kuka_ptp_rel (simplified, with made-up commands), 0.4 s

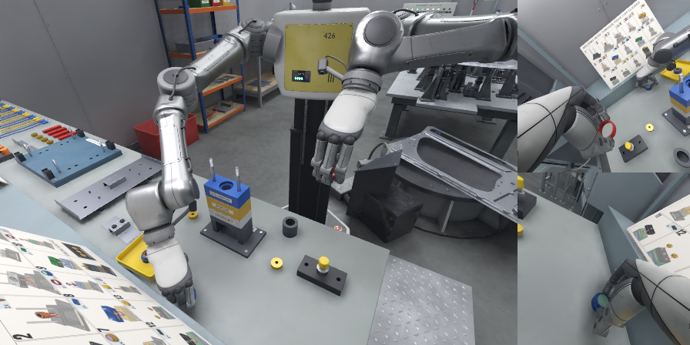R joints 72 33 -88 52 105 -32 -19, 826 -186 15, 0 0 -100, 73 68 0, 15, tips 16 28 123, 18 71 124, 7 47 72, -11 44 64. L joints 85 57 -78 120 58 -69 74, 653 84 292, 0 0 -100, -97 25 0, 29, tips 15 -28 134, 25 -73 135, 7 -74 135, -12 -68 131. Torso joints 825. Base. Camera 1070 83 570, -78 -26 -57, -30 95 -4

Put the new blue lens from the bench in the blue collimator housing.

R: PTP_REL {A1 2.76, A2 2.78, A3 -2.36, A4 4.75, A5 -0.23, A6 0.23, A7 3.83}
R: GRIP(0.6)
R: SET_index({index_x 0.0, index_y -1.3, index_z -1.0})
R: SET_middle({middle_x 0.0, middle_y 0.0, middle_z -2.8})
R: SET_ring({ring_x 0.0, ring_y 0.8, ring_z -2.5})
L: GRIP(14.3)
